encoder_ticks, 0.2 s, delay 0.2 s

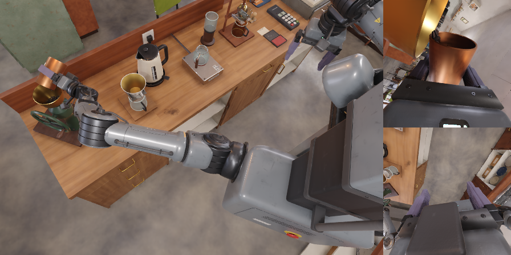R joints 146 -7 -126 61 83 113 -47, 384 77 681, 0 0 -100, 0 -100 0, 94. L joints 49 110 -105 77 27 -49 55, 185 995 388, 22 98 5, -36 4 93, 74. Torso joints 566. Base. Camera -209 278 1206, 42 8 -90, 34 -94 8
3713,1971,613,2738,2988,3336,1508,94,2609,3302,849,2926,2353,1487,2672,74,566,0,0,2048

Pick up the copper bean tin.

3713,1971,613,2738,2988,3336,1508,94,2617,3304,843,2925,2358,1487,2692,68,566,0,0,2048
